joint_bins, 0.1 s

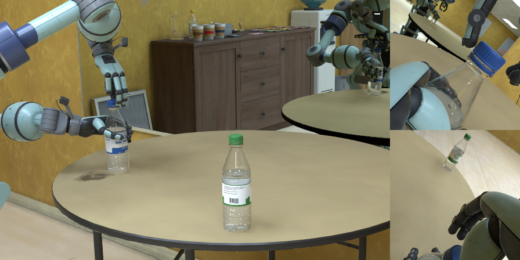R joints 121 24 -125 93 111 -106 168, 511 -221 961, -1 -1 -100, -39 -92 2, 44, tips 15 16 124, 24 75 125, 7 76 126, -10 40 66. L joints 51 6 -81 97 -14 -52 144, 517 -240 861, 22 -92 -34, -98 -21 -4, 28, tips 16 -23 123, 21 -68 124, 5 -65 123, -12 -75 120. Torso joints 313. Camera -678 -1660 1294, 71 67 -22, 68 -73 -3

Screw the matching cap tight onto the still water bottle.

131 134 130 144 110 135 106 115 128 128 128 128 128 128 128 128 128 128 128 128 128 128 128 128 128 128 128 33 127 128 128 128 128 128 128 129 127 128 128 128 128
